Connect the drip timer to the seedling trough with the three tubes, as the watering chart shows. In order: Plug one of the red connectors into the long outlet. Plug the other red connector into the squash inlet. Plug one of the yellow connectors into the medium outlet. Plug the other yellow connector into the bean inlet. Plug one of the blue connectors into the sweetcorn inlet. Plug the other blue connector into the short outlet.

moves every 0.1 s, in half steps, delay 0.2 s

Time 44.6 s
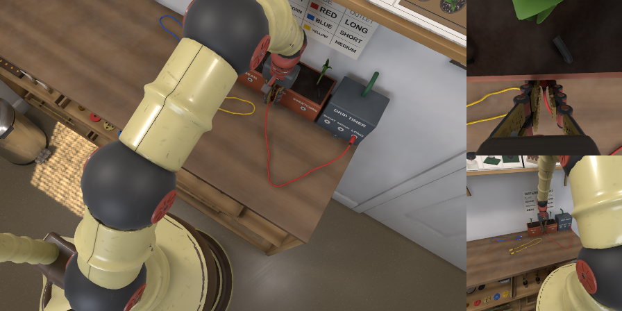C569 R540730387501600501586499448012e499584325

R507486510
hold
hold
R509488510
R510488511
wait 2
R506492505
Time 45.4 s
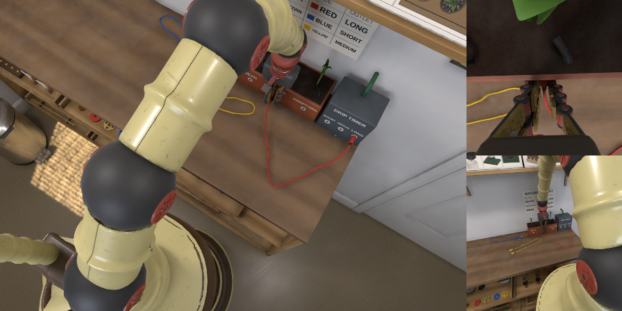C569 R540730387501600501586500448012e500584325

R503496499
R501496498
hold
hold
R501498498
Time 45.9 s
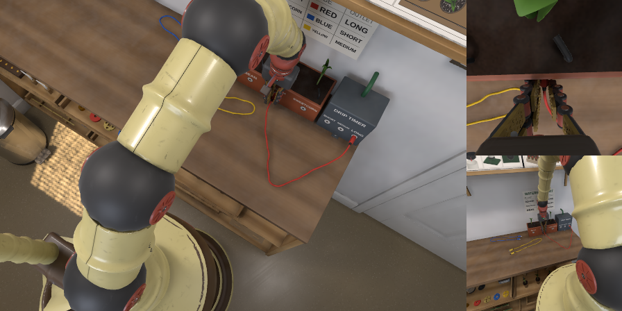C569 R540730387502600502586500448012e499584325

R500498496
R500500496
hold
hold
hold
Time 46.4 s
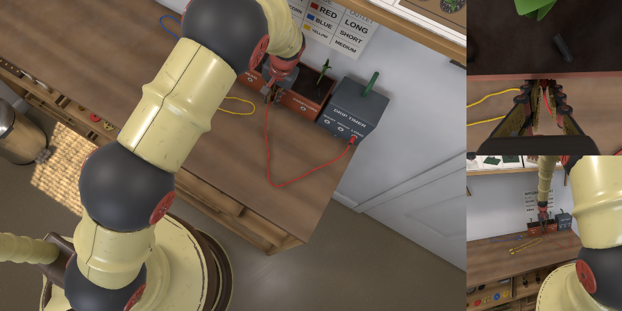C569 R540730387502600503586500448012e499583324

hold
R498498495
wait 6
R496498494499500502515
R496498494499500502514
hold
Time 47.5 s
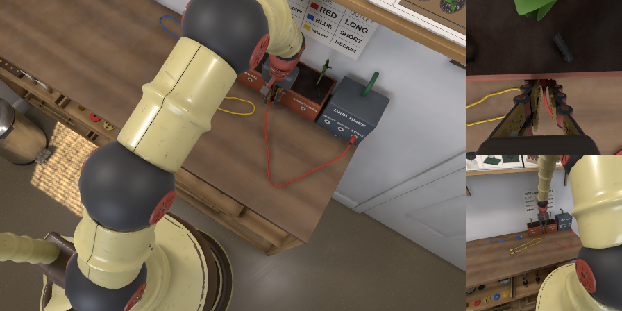C569 R540730387502600503586500448012e499583324

hold
R499498497500500500500
hold
hold
hold
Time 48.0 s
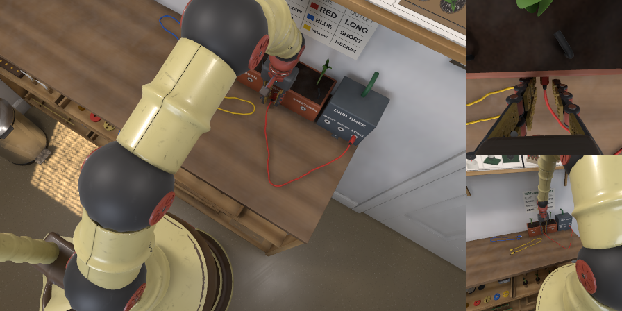C569 R540730387502600503585500448026e499583324

hold
hold
R499480493500500500504
R494464489
R483454484501494498500
R468454479500486500500
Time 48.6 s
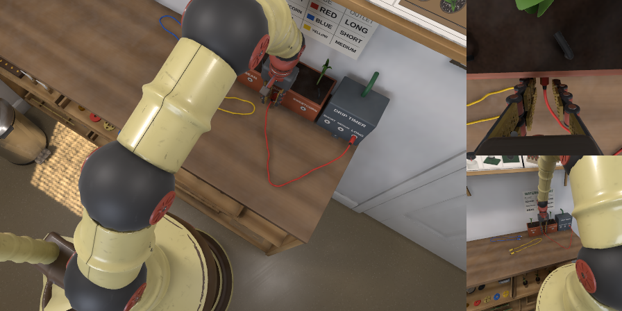C569 R540728386502600503586500448026e498581323

R456464485500476500500
R450478493500468500500
R450492500498466499500
R455494504497466501500
R453496503499466502500
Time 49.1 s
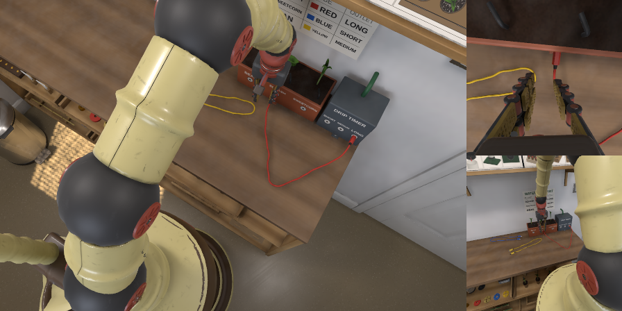C569 R531720383502600503593499463030e492574319

R453496503502466501500
R453496503500466500500
R452498505500466500500
R452500509499464502500
R454500510499466502500
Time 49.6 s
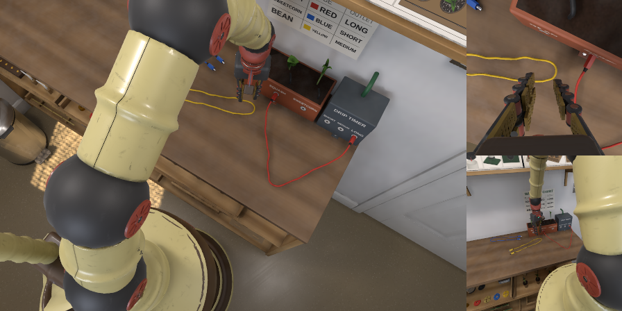C569 R518720385502600503600499493030e486571320

R453498512500466500500
R451498511502466501500
R449498512502466501500
R450498513500466500500
R454498515499466502500
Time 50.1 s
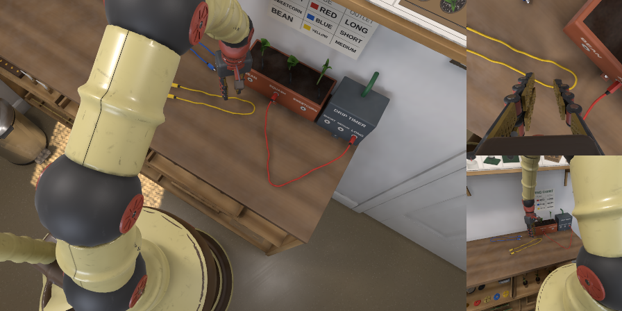C569 R504720389500600503596499528030e478571322

R458500516499466502500
R458500516502466501500
R454500515502466501500
R452500514500466500500
R451504516500466500500
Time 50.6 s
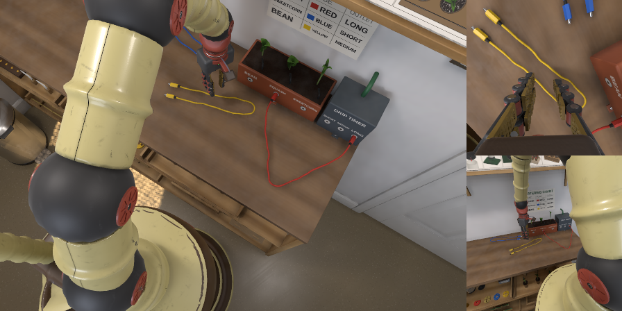C569 R492721394499600503583499556030e472572325

R452506518500466500500
R451506517499466502500
R449506517501466503500
R447510516502466501500
R444518517502466501500
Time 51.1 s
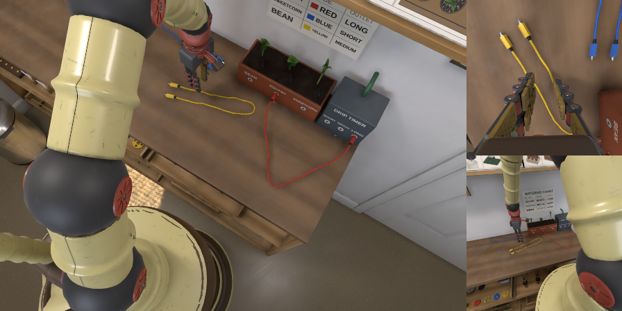C569 R478723400499600502561499579030e466575329

R444528519500466500500
R447536516500470500500
R454536510500476500500
R469526506502484501500
R481514503502488501500
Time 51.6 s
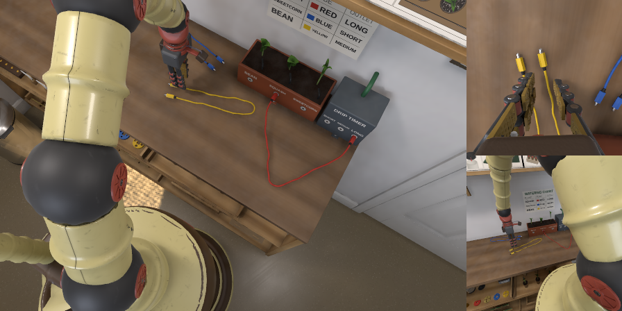C569 R464731405498600501535500594030e459582336

R494504499
hold
hold
hold
R503508499501498503500
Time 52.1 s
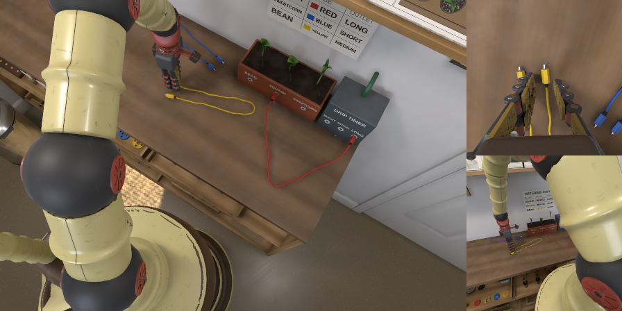C569 R460734406498600501528499596030e457583337

R506520501501496503500
R509526500500494500500
R508520501500494500500
R503510497
R502500496
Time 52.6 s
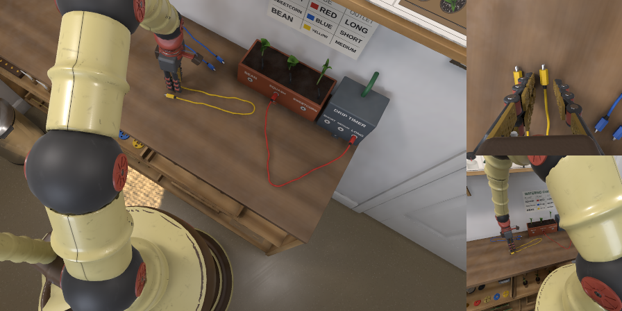C569 R461738406497600501526499597030e458586339

hold
R500496496502500501470
hold
hold
hold
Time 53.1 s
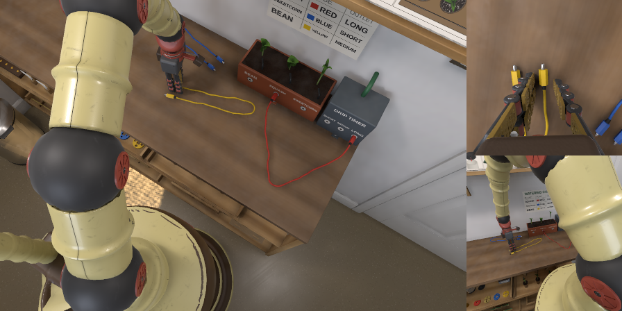C569 R462740406497600502524499597030e459587340

R501496498
hold
hold
hold
hold
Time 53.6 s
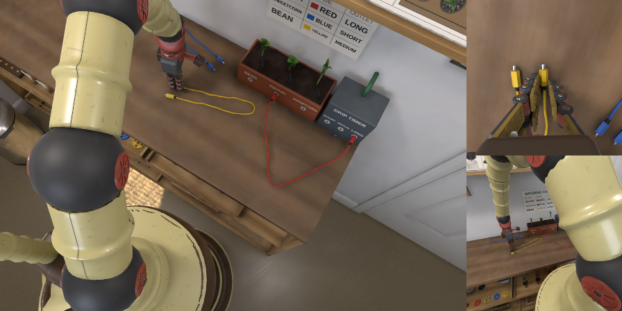C569 R462740406497600502524499597013e459587340

hold
hold
hold
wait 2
R503480499500502500500
R506464501500506500500
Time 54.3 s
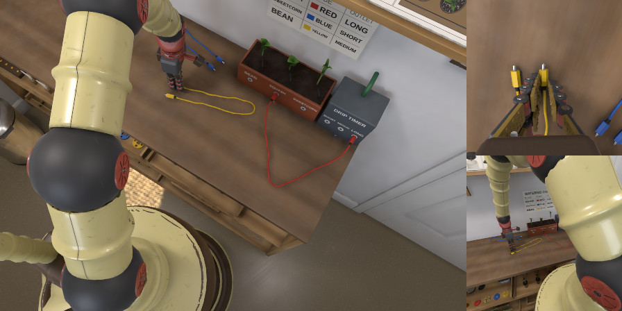C569 R462740406497600502524499597012e459587340

R519446502500512500500
R530442500498520499500
R542442504498528499500
R548452502498532499500
R549462504500532500500
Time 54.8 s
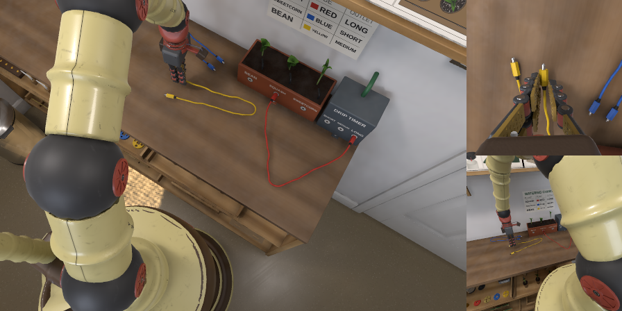C569 R466729407497600502535499594012e460582336

R547470503500534500500
R543478497500534500500
R543480491501534498500
R544482485501532498500
R546482481500532500500
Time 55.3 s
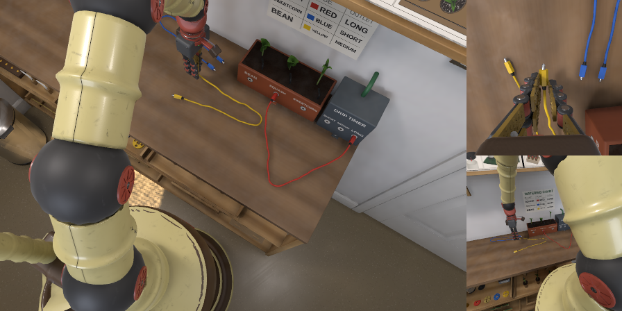C569 R480721408498600503564499576012e467577332

R548486476500534500500
R549488474498534499500
R551492470498534499500
R552492471500532500500
R554492467500532500500
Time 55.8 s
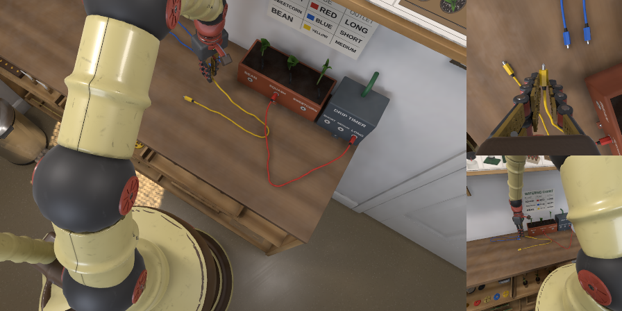C569 R493719402499600503585500553012e473574328

R558492464501534498500
R560494463501534498500
R564494465500534500500
R565494461498532499500
R563494456498532499500
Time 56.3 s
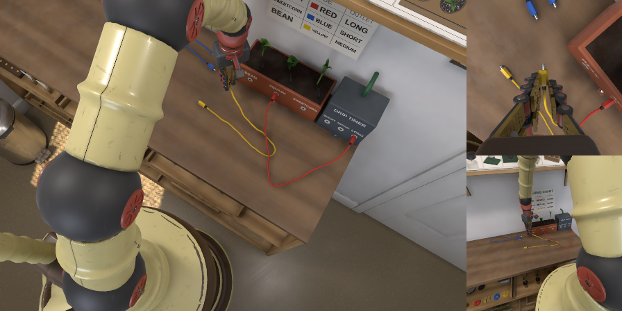C569 R507718394500600504596499528012e479572324

R562496455499530497500
R560496454501530498500
R560498454500530500500
R561498453500528500500
R560500450498526499500
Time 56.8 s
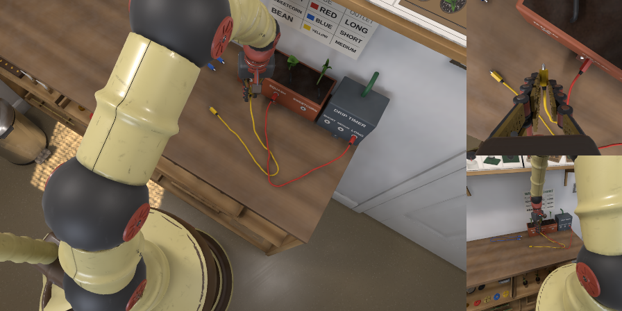C569 R525717382501600503600499497012e489571317

R557500446498526499500
R554500443500526500500
R551500444501524498500
R555498446501522498500
R560498450498520499500
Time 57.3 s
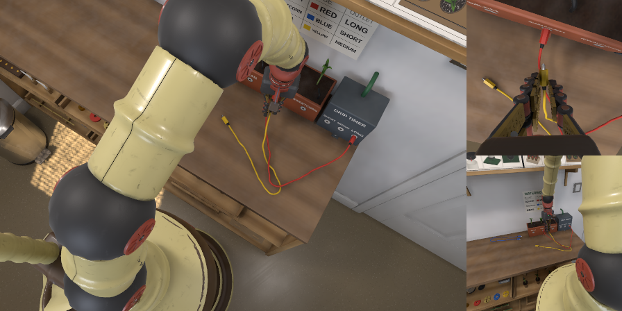C569 R538718370501600503597500475012e495570312

R564500454498518499500
R565504457498516499500
R562508460500514500500
R561512462501512498500
R564512465501512498500
